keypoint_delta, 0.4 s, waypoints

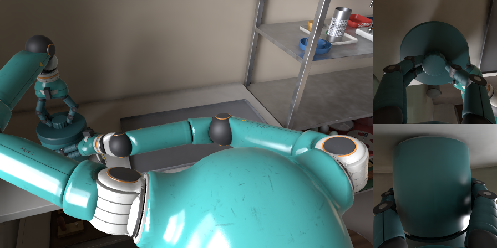R -370 646 741, -85 34 41, -44 -1 -90, 126, tips 0 -81 142, 12 72 147, -12 74 147. L -382 559 751, -1 100 0, 100 1 10, 37, tips 0 27 145, 12 -27 146, -12 -26 146. Base. Camera 1534, 1 60 80, 100 -2 0

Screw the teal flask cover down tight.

R500500500t500493496i500507496m500507496 L500500500511500500489500500t500508500i500492500m500492500 B500500500
